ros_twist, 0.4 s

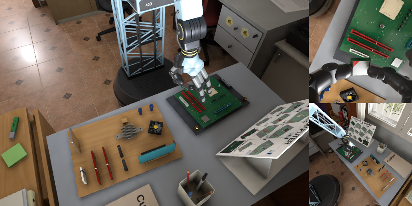R 653 -108 863, 6 3 -100, 88 47 7, 25, tips 0 -27 158, 30 94 176, 0 22 160, -30 95 176. Camera 1146 -508 1552, -55 27 -79, 45 89 -1

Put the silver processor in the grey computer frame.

twist: {linear: {x: 0.010, y: 0.123, z: 0.001}, angular: {x: 0.03, y: -0.02, z: -0.44}}
gripper: {position: 0.011}
thumb: {thumb_x: 0.000, thumb_y: 0.000, thumb_z: 0.000}
index: {index_x: 0.000, index_y: 0.000, index_z: 0.000}
middle: {middle_x: 0.000, middle_y: 0.000, middle_z: 0.000}
ring: {ring_x: 0.000, ring_y: 0.000, ring_z: 0.000}
